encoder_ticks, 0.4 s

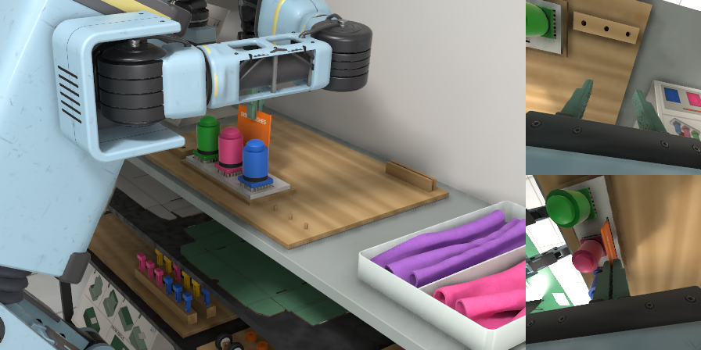R joints 119 11 -84 96 -83 99 -5, 436 4 139, -12 -5 -99, 99 0 -12, 2. L joints 131 55 -97 120 98 -89 64, 441 244 148, 0 0 -100, 1 100 0, 60. Torso joints 383. Base. Camera -384 -1217 612, 52 76 -38, 82 -57 0
3398,2175,1087,3135,1103,3176,1991,2,3541,2674,943,3409,3159,1036,2770,60,383,0,0,2048

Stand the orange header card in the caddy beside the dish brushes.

3394,2175,1085,3140,1100,3172,1994,0,3542,2673,943,3409,3159,1035,2773,60,383,0,0,2048
